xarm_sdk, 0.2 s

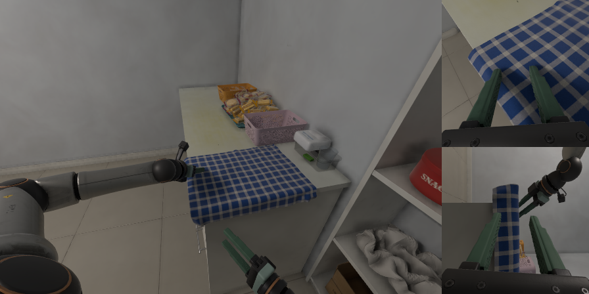R 371 186 741, 31 95 2, 8 -5 100, 44. L 546 435 765, 79 17 -59, 22 -97 2, 43. Head 32 33. Camera 115 47 1237, 71 45 -54, 53 -85 0
right.set_servo_cartesian([370.8, 186.0, 741.3, 88.6, -5.0, 162.1])
right.set_gripper_position(467)
left.set_servo_cartesian([546.3, 435.1, 765.3, 178.5, -53.9, 14.1])
left.set_gripper_position(456)
head.move(32.1, 32.9)

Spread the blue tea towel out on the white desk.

right.set_servo_cartesian([370.8, 186.2, 741.1, 88.6, -5.0, 162.1])
left.set_servo_cartesian([554.1, 443.9, 763.3, 178.4, -53.8, 12.1])
head.move(32.0, 32.9)
